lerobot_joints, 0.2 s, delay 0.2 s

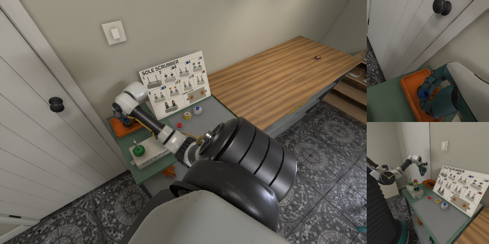R joints 18 18 96 23 -77 -8, 532 -312 156, 1 -1 -100, 98 18 1, 16, tips 15 32 124, 24 64 126, 6 63 125, -9 41 57, -21 41 52. Torso joints 455. Base. Head -57 52. Camera 32 -67 750, 33 -51 -79, -84 -54 0
{"j1.pos": 18.2, "j2.pos": 17.6, "j3.pos": 96.5, "j4.pos": 22.9, "j5.pos": -77.2, "j6.pos": -7.9, "grip.pos": 17, "thumb_x.pos": 14.9, "thumb_y.pos": 32.4, "thumb_z.pos": 124.0, "index_x.pos": 23.6, "index_y.pos": 64.4, "index_z.pos": 125.7, "middle_x.pos": 6.4, "middle_y.pos": 63.2, "middle_z.pos": 125.3, "ring_x.pos": -9.5, "ring_y.pos": 40.8, "ring_z.pos": 57.3, "little_x.pos": -21.4, "little_y.pos": 40.5, "little_z.pos": 51.9, "t1.pos": 455.3, "forward.pos": 0.0, "left.pos": 0.0, "turn_left.pos": 0.0, "pan.pos": -57.2, "tilt.pos": 52.2}

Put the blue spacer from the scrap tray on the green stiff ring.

{"j1.pos": 9.9, "j2.pos": 23.6, "j3.pos": 119.2, "j4.pos": 34.9, "j5.pos": -89.7, "j6.pos": -8.0, "grip.pos": 2, "thumb_x.pos": 15.8, "thumb_y.pos": 40.2, "thumb_z.pos": 122.1, "index_x.pos": 22.9, "index_y.pos": 59.5, "index_z.pos": 124.4, "middle_x.pos": 6.3, "middle_y.pos": 60.8, "middle_z.pos": 124.1, "ring_x.pos": -10.5, "ring_y.pos": 41.7, "ring_z.pos": 56.4, "little_x.pos": -21.4, "little_y.pos": 41.5, "little_z.pos": 51.0, "t1.pos": 455.3, "forward.pos": 0.2, "left.pos": -0.1, "turn_left.pos": 0.0, "pan.pos": -57.0, "tilt.pos": 52.2}
